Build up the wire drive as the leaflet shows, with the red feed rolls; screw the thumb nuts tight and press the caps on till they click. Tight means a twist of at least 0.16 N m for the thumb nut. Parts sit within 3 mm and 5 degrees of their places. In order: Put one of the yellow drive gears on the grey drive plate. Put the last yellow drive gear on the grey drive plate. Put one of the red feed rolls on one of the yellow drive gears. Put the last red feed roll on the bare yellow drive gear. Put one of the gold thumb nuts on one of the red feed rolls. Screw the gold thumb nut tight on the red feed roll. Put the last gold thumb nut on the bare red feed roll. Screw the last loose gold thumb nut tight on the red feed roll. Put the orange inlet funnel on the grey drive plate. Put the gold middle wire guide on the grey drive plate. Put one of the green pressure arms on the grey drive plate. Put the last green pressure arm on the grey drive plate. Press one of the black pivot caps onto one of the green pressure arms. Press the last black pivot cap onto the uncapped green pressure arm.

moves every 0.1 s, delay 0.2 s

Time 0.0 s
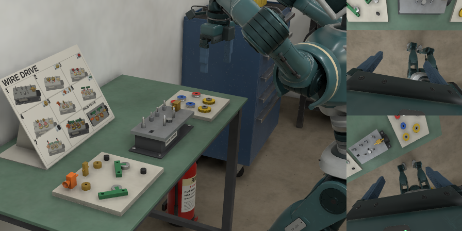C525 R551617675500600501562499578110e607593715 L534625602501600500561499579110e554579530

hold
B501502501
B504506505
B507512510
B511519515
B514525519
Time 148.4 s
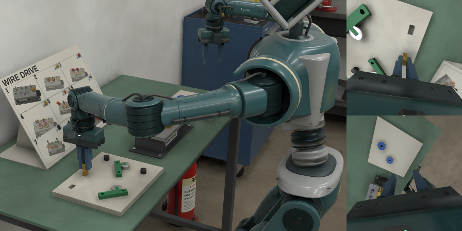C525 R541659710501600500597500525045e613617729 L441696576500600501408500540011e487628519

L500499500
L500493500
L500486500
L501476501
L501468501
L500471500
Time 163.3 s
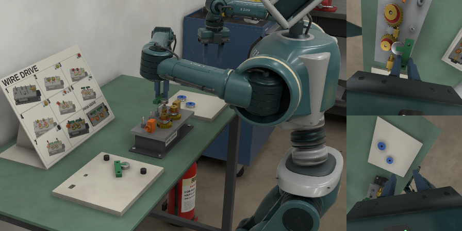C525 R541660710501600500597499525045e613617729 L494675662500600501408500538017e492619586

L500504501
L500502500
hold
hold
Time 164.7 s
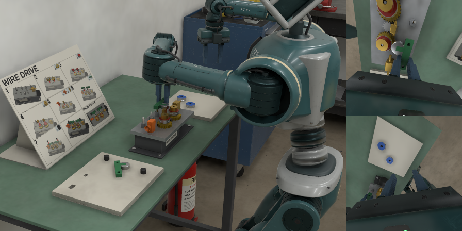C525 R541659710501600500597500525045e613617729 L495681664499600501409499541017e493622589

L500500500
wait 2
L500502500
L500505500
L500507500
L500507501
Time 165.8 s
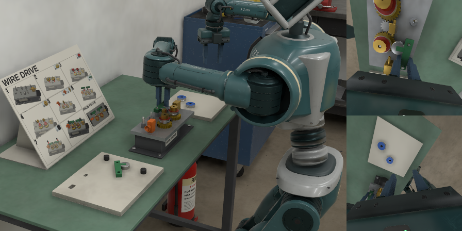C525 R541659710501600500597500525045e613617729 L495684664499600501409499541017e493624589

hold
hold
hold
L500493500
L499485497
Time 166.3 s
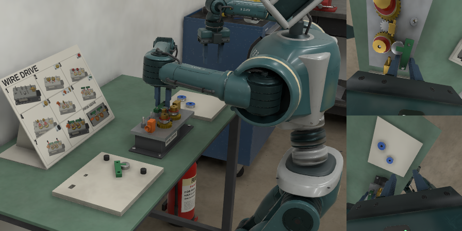C525 R541659710501600500597500525045e613617729 L495684664499600501409499541026e493624589

L494479485500497500500
L488478471500494500504
L483484459500492500500
L481493453500491499500
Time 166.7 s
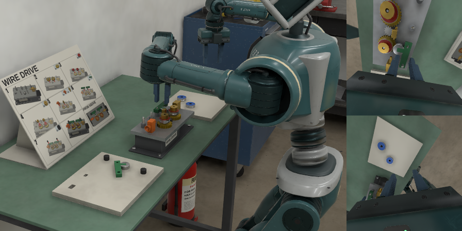C525 R541660710500600500597500525045e613617729 L494679661499600501408499540026e492621586

L481499452500490499500
L480500452500489500500e487496451
L480500451499489500500e491495452
L481500452499490499500
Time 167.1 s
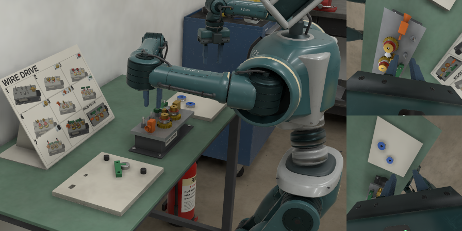C525 R541659710501600500597500525045e613617729 L486675639499600502403499525030e484618566

L481501452499490499500
L480500452500490500500
L479500451500490500500
L479500451499490500500
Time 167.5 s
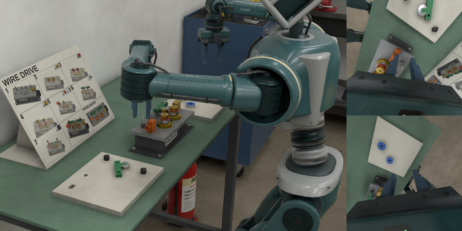C525 R541660710501600500597500525045e613617729 L478675618499600502400499509030e482617545

L480501452499490499500
L481504453499490499500
L483513457499491500500
L485522463500493500500e511507472
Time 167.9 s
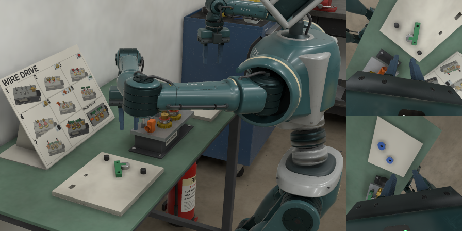C525 R541659710500600500597500525045e613617729 L470675596500600502400500494030e485618525

L489531473500495500500e508509481
L493536484500496500500e504512491
L497532493
L499523497
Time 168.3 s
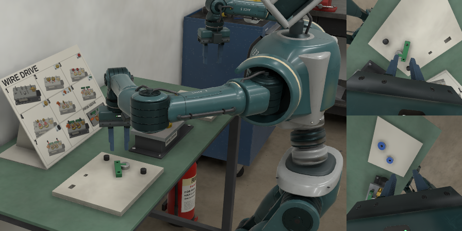C525 R541659710500600500597500525045e613616729 L465686581500600501401500484030e490622512

L500514499
L500508500
L500504501
hold
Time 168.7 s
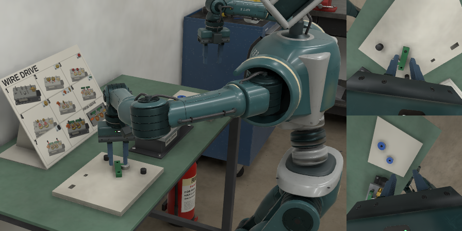C525 R541659710501600500597500525045e613617729 L464695580500600501401500483030e491626511

hold
hold
L500506500
L500511501
L500514501
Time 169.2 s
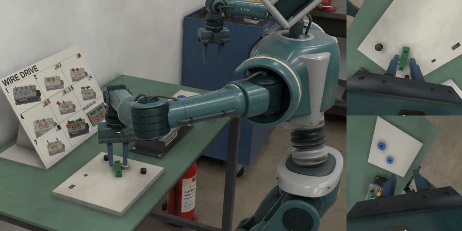C525 R541659710501600500597500525045e613617729 L464695580500600501401500483030e491626511

L500513500
L500509499
L500504500
hold
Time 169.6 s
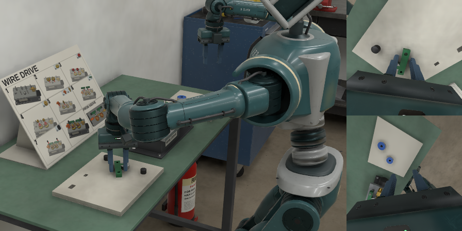C525 R541659710501600500597500525045e613617729 L464701581500600501401500483030e490628512

hold
L500500500500500500470
hold
hold
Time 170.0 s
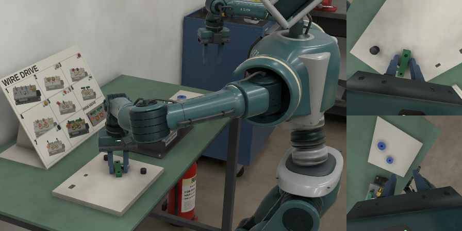C525 R541659710501600500597500525045e613617729 L464702581500600501401500483030e490629512

hold
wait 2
L500498500
L500493500
L500485500
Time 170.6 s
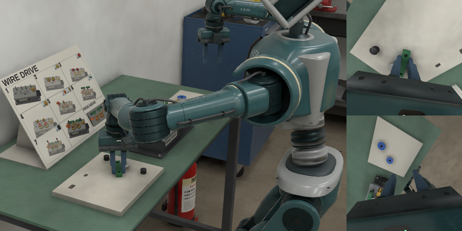C525 R541659710501600500597500525045e613617729 L464702581500600501401500483017e490629512

L500475500
L500469500
L500473500
L500481500
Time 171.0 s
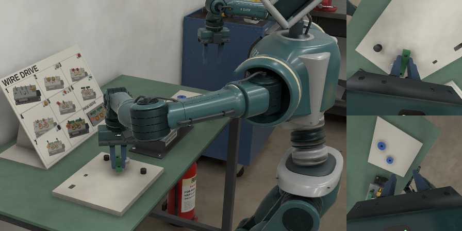C525 R541659710501600500597499525045e613617729 L464696580500600501401500483017e491627511

L499490500
L500496500
hold
hold
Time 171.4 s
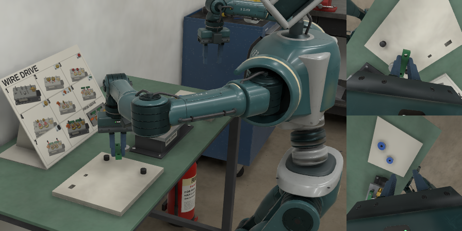C525 R541659710501600500597500525045e613617729 L464687580500600501401500483017e491624511

L500493501
L501484503500501500500e499491503
L505475514500504500500
L510471525500508500500
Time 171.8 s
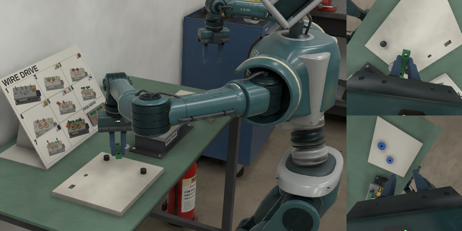C525 R541659710501600500597499525045e613617729 L464686581500600501401500483017e491623511

L513477537500512500500
L516487544500515500500
L517496547500516500500
L517499548500516500500
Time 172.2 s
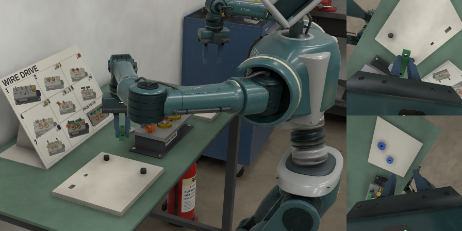C525 R541659710501600500597499525045e613616729 L468675591499600501400500494017e488619518

L517500548500515501500e493496545
L518500548501515501500e496496546
L517500547501515500500e499498545
L516501545500515500500
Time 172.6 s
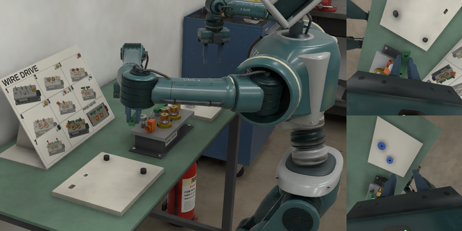C525 R541660710501600500597499525045e613616729 L474674612499600501402499518017e482617538

L512502536500512500500
L509504525501508500500
L504506513501504500500
L501506505
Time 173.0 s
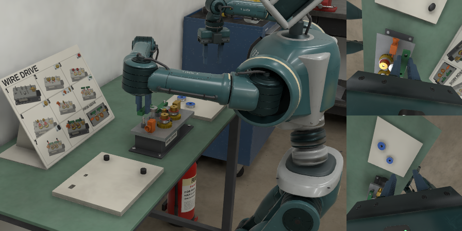C525 R541660710501600500597499525045e613617729 L480675631500600500408499538017e482617556

L500505501
L501503500
hold
L500500499
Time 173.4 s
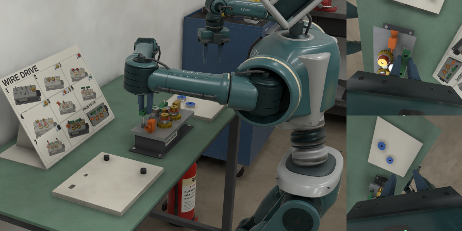C525 R541659710501600500597500525045e613617729 L482677635500600501409499542017e483619560

hold
L500500500
hold
L500500500
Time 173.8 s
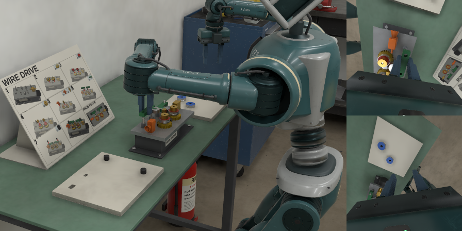C525 R541659710501600500597500525045e613617729 L482678635500600501409499542017e483619560

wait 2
L500502500500501500500
L500504500
L500506500
L501507500
L501506500
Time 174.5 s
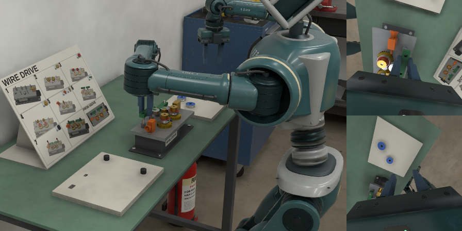C525 R541659710501600500597500525045e613617729 L482679635500600501409499542017e483619560

L500503500
hold
hold
hold
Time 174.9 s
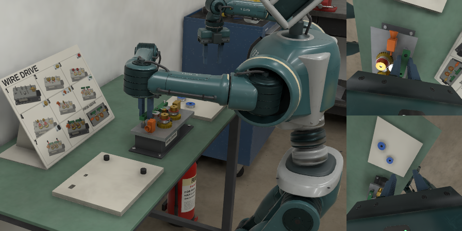C525 R541659710501600500597500525045e613617729 L482681635500600501409499542017e482621560

L499503500
L499505500
L500507500
L500507500
hold
L500502500500500500514
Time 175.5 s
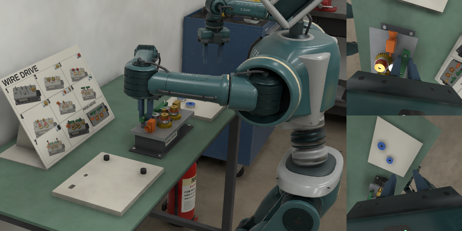C525 R541659710501600500597500525045e613617729 L482683635500600501409499542017e482622560

L500501500500500500509
hold
hold
hold
